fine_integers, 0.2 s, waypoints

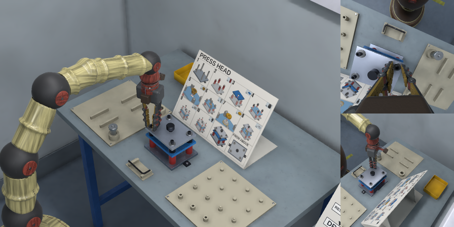R 622 -49 125, 0 0 -100, -21 98 0, 25. Base. Camera -514 -1050 1470, 59 47 -65, 62 -79 -1
62205,-4891,12487,3375,-31218,-10,2501,0,0,0

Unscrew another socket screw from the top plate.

62245,-4890,12484,3374,-31219,-10,4,-23,-9,-1
